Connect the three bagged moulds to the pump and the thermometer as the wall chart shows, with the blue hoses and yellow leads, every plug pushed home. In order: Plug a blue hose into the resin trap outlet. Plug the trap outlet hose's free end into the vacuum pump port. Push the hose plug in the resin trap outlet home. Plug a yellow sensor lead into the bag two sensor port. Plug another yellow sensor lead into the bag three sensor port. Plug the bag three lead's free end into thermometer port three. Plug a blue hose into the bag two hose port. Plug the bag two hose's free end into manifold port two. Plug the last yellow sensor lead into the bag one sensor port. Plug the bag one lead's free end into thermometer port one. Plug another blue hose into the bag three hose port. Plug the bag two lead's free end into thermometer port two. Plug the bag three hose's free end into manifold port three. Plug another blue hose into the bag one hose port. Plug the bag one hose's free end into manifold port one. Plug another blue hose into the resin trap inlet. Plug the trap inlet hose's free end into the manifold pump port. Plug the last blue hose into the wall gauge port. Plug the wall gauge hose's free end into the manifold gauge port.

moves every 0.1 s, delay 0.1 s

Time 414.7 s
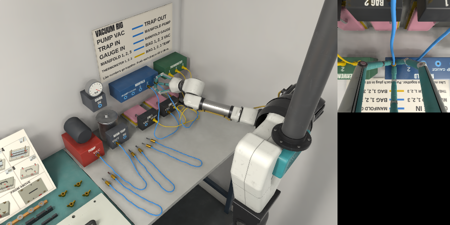C540 R486725576433538564427452451009t500488697i510505698m492505696e607706479

R502499497
R503499496
R503499496
R503499496
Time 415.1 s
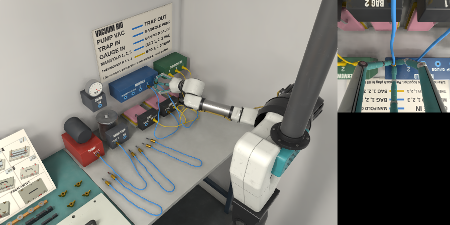C540 R486725576433538564427452451009t500488697i510505698m492506697e608706479

Rm533480482
hold
hold
R501499497t500519493i474483487m525484488
R500499498t500512496i482488492m517489493
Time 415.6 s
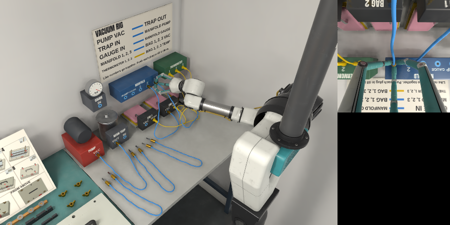C540 R486725576433538564427452451009t500488697i509506698m492506697e608706478

Rt500504499i494496498m506496498
Rt500500499i500501500m500501500
Rt500499500i501501500m499501500
Rt500499500m499500500
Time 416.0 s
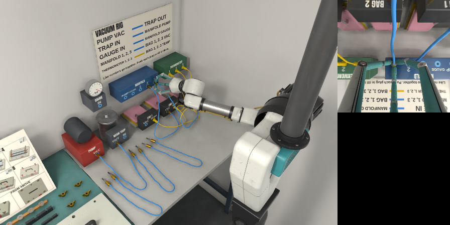C540 R487725576433539564427452452013t500487697i511507699m490507698e608706479

Rt500498500i501500499m499500499
hold
Rt500500499
Rt500501500
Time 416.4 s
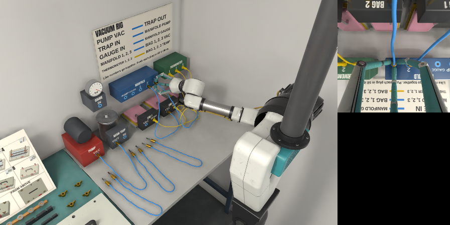C540 R487725576433539564426452452015t500486697i512507698m489508697e608706479

Rt500501500
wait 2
R504490495500499499500
R508482491499498498500
R513476486498498497500
R515475481497497496500t500499500i501500500m499501500
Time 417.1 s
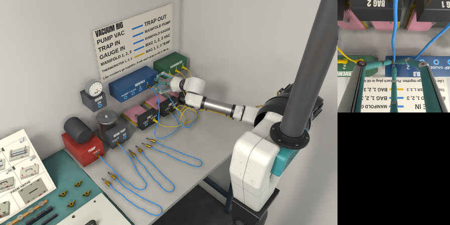C540 R488722575433540563426453451016t500486697i513508698m489508697e610705480

R511480472496496495500t500497501i504502501m496502502
R504484465496495494500t500494502i506503501m494502502
R496489456495495494500t500494502m494502502
R489491450495494494500i503502501m496502501
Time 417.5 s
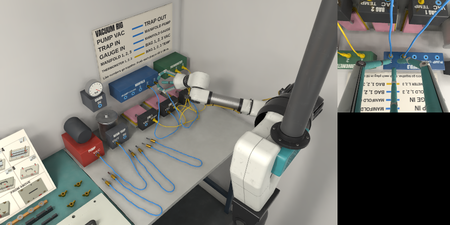C540 R491716566433546558426455450026t500481699i517510699m484510699e618699484

R486493446495494494500t500497500i502501500m497502500
R486495446495494494500t500497500i502501500m497501500
R488500448495495494500i502501500
R491505450495495494500m498501500
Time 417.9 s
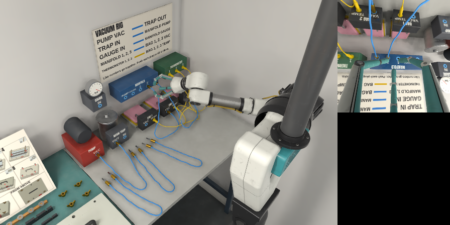C540 R487715549433553551426457448034t500476699i520511699m480512699e619697485

R493511450496495494500t500499500i501501500
R494516450496495494500t500499500i501501500
R494522450496495494500t500499500i501501500
R495526452495495494500t500499500i501501500m499501500
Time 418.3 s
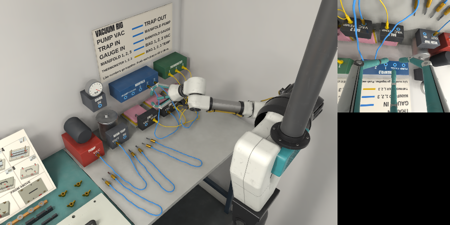C540 R485719532434560545426459446037t500475699i521513699m478513699e618698484

R496530457495495494500t500499500
R498532462496495494500m499500500
R500533470496496495500
R501535476497496496500
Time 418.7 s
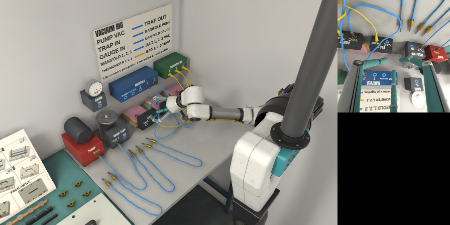C540 R484730518436567538427462444039t500474699i522513700m477513699e617702481

R502540482497497497500
R503545485498497497500
R502548489498498498500
R502548493499498498500
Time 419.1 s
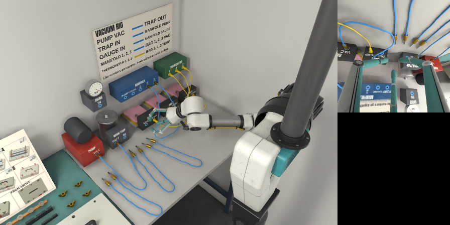C540 R485744513437570534427463442039t500474699i522513700m477513699e618705478

R501544496499499499500
R501539497
R501530498
R501522498
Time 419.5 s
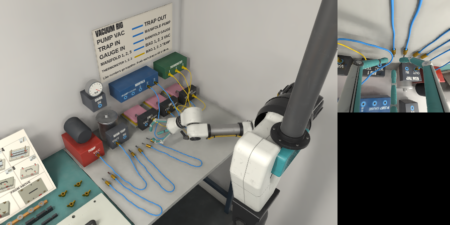C540 R485758511438571532428463442039t500474699i522513700m477513699e618708473

R501513499
hold
R500500499
hold
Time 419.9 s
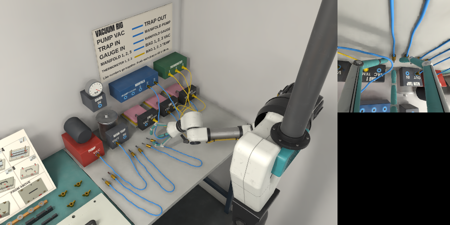C540 R485763511438571532428463442039t500474699i522513700m477513699e618710471

hold
R499499499t500502499i497498499m503499499
R497501500t500506498i493495498m507496498
R496503501t500503500i497498500m503498500
R495505502500499500500t500501500i498499500m502499500
R495506502t500499501i501501501m499501501
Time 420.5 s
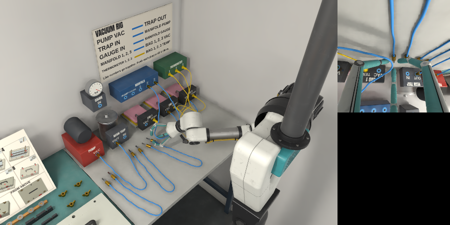C540 R484764512438571532428463442029t500478699i518510699m482510698e618710471

R496507501t500503501i498499501m502499501
R497509500
R498508500t500500501i499499500m501500500
R499507500t500505498i493496498m506496498
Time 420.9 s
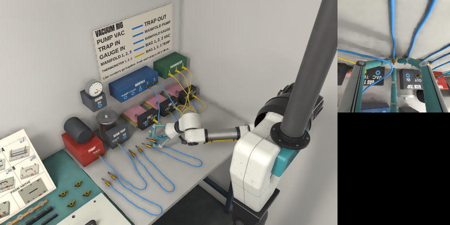C540 R483767513437571531428463441026t500481700i516510700m483510699e616711471

R499505500t500502500i499500500m501499500
R499504499t500504499i496498499m504498499
Rt500499501i503501501m498501501
R500502498t500498501
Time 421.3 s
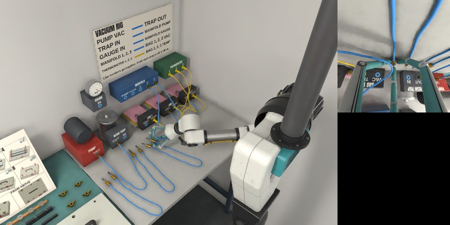C540 R483769513437571531428463441018t500484699i513508699m487508698e615711470

hold
Rt500503500i496498500m503498500
hold
Rt500504500m504498500
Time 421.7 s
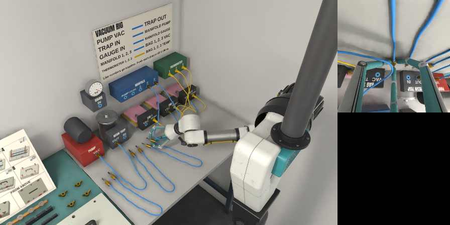C540 R483769513437571532428463441017t500486699i513508699m487508699e615711470

Rt500498501i501500500m504498501
hold
Rt500503499i494495498m504498498
Rt500507498i489492496m508496496
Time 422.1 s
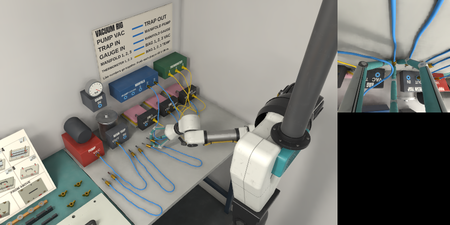C540 R483769513437571532428463441015t500486699i513509700m490506700e615711470

hold
Rt500507498
hold
R500500498
R500499498
R500497498
R500494498
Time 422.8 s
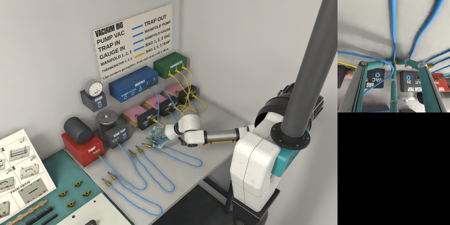C540 R483769513437571532428463441011t500487699i511508699m491505699e615711470

R500490498t500505498i493494497m505497498
R500488499t500504499i494495498m503498499
R500488499
R500490499
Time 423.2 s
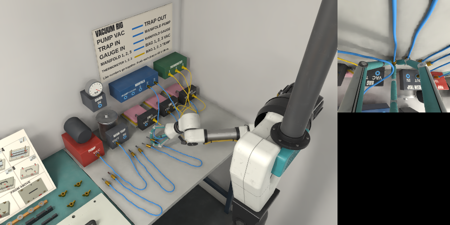C540 R483766513437571531428463441012t500487699i511508699m491505699e615711471

R500492499
hold
hold
hold
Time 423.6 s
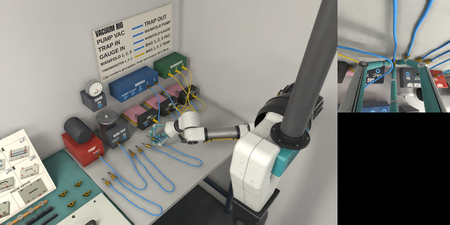C540 R483764513437571531428463441012t500487699i511508699m491505699e616710472

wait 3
R500499499
hold
hold
R500497499500501500500
R500495500500502500500
R502494503500505500500
R503495507500508499500
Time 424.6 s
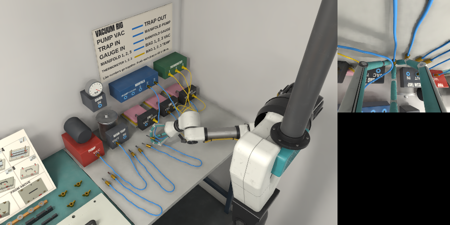C540 R483764513438571532428463442012t500487699i511508699m491505699e615710472

R505496513500510499500
R504497518500511499500
R503497521500512500500
R501497521500511500500
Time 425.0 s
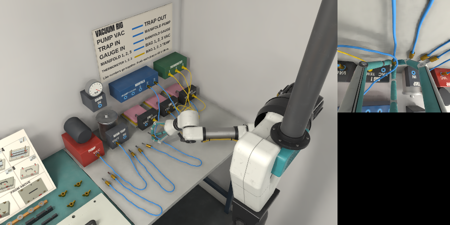C540 R484763517442572537422463449012t500487699i511508699m491505699e614712470

R497498519500510500500
R494498516500507500500
R492500514500505500500
R492499512500503500500
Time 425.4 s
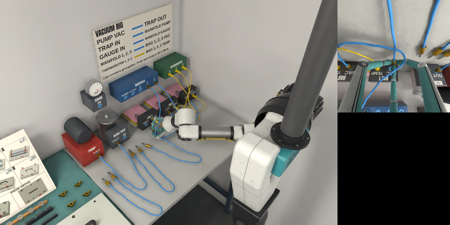C540 R483763525446572544417463459012t500487699i511508699m491505699e609713469

R493499510500503500500
R494499507
hold
hold
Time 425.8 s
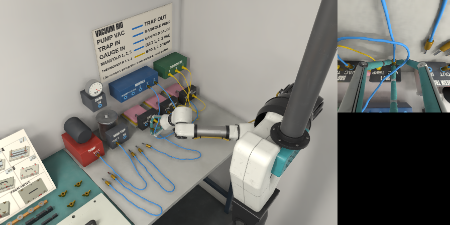C540 R481763529448572545415463462012t500487699i511508699m491505699e605713470

hold
R500499499
hold
hold
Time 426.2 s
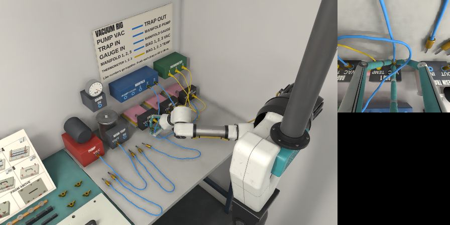C540 R481763529448572545415463462012t500487699i511508699m491505699e604713470

hold
hold
R500498499501499500500
R499497500
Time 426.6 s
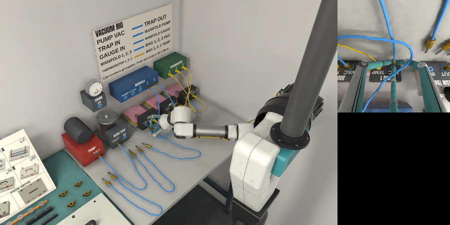C540 R480763529448572545415463462012t500487699i511508699m491505699e604713470

R499497501
R498498502501499501500
R498499501
R498499501
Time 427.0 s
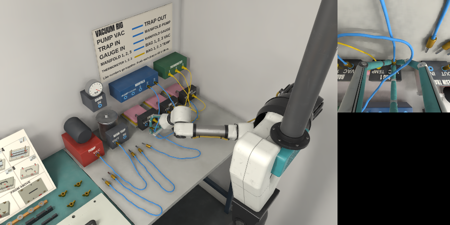C540 R480763530447572545416463461012t500487699i511508699m491505699e604713470

R498498501500500500500
R497498502
R497498502
R497499501
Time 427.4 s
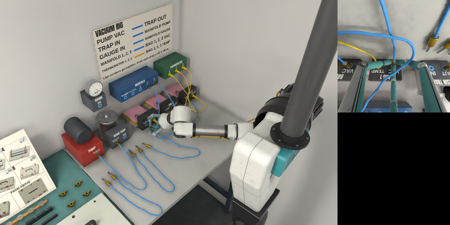C540 R479763531447571545416463460012t500487699i511508699m491505699e603713470

R497498501
R497498502
R497498503
R497499502
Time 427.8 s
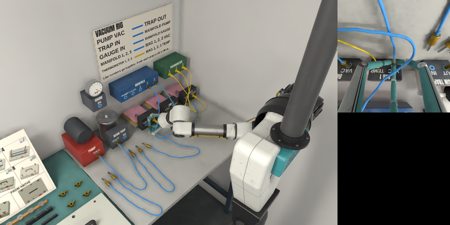C540 R478763532447571545416463461011t500487699i511508699m492504699e602713471

R497499501
hold
hold
Rt500505499i495495498m500499500
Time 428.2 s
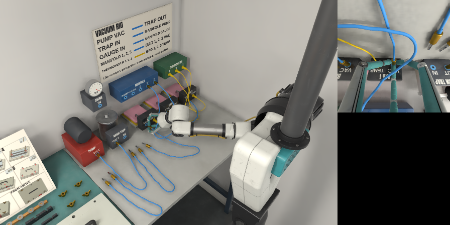C540 R477763533447572545416463461010t500487699i510508699m493504698e601712471

hold
hold
Rt500503499i497497499
Rt500500499i499500500
Rt500499500i501500500m499501500
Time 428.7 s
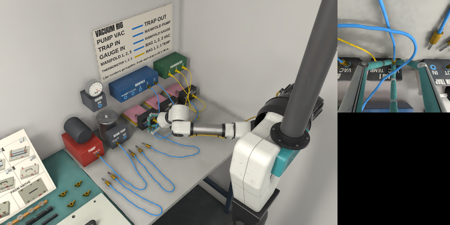C540 R477763533447571545416463461010t500486699i510508700m493503698e601712471

Rt500498500i502501500m498501500
R500499499t500498500i502501500m498502500
Rt500497500i503501500m497502500
Rt500496500i504501500m494504501
Ri504501500m493504501
Rt500499500
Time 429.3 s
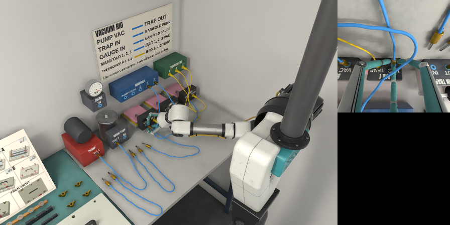C540 R477763533447571545416463461021t500481699i515510700m487507699e601712471

Ri501500500
R500499498501500501500
R501500497502500502500
R502501496504501504500m499501501
R504503495507502507500
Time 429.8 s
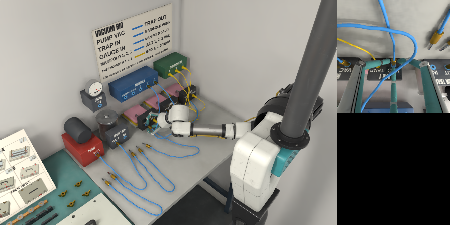C540 R477763533446571546416462460025t500481699i516510700m484509699e601713471

R504504495509502509500
R504505494510502509500
R504504494510502510500
R504504494510502510500
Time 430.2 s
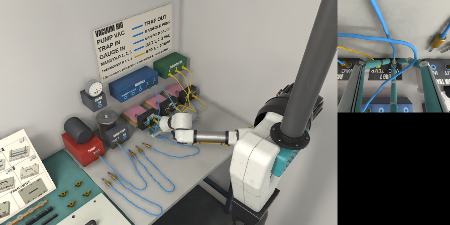C540 R478764532442562552419459459026t500481699i516510700m483510700e604717464

R504505494509501509500
R503503495507501507500e504511479
R502501496
R501500497
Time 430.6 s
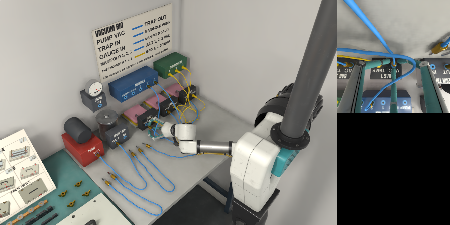C540 R479765531437551559422455456026t500481699i516510700m483510700e606721455

R500499498501500501500
hold
hold
hold
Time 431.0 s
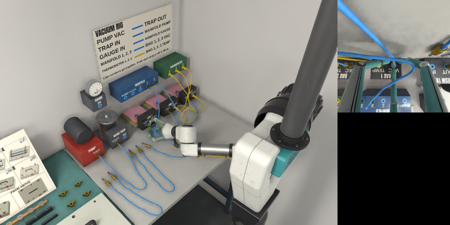C540 R479765531436549560423454455026t500481699i516510700m483510700e607722453

Rt500501500i497498499m504498499
R500498499t500507498i490494496m511494496
Rt500504500i496497500m504497500
Rt500503501i499499501m498501501
Rt500502499i497498499m504498499
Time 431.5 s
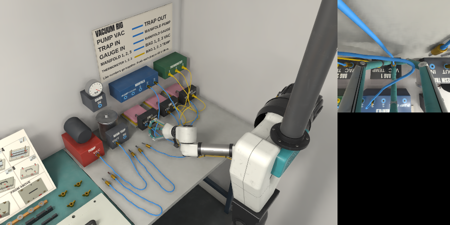C540 R479765531436548560423454455015t500485698i511507698m488507698e607722453

Rt500513495i482490492m519489492
Rt500522490i471483485m531482485
R500499499t500517493i478487489m523487489
Ri478486489m523487489
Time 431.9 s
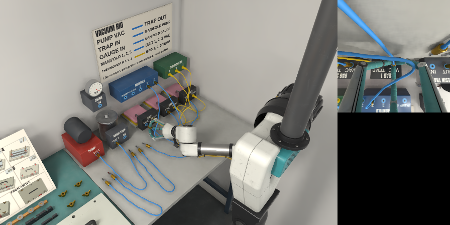C540 R479765531436548560423454455011t500488698i510506698m490506698e607722453

Rt500519493i474484487m526485487
R500499499t500519492m527484486
Rt500522491i470481484m530482484
R499498500t500524490i468480483m532481483
R498498501i468480482
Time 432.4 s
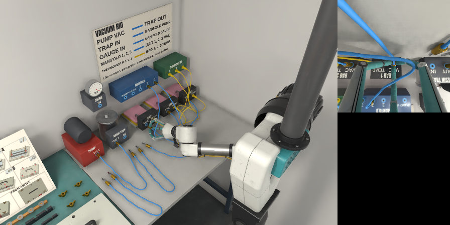C540 R479765531436548560423454455010t500488697i509506698m490506698e607722453

R497499502
R497500503
R496500503
R496499504
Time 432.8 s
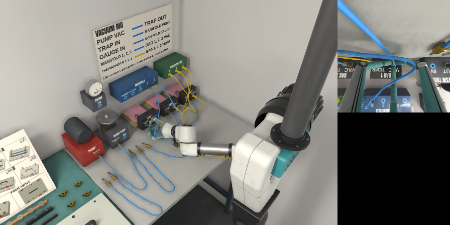C540 R479765531436548560423454455010t500488697i510506698m490506698e606722454

R495499505
R495500504
R496500504
R496500504
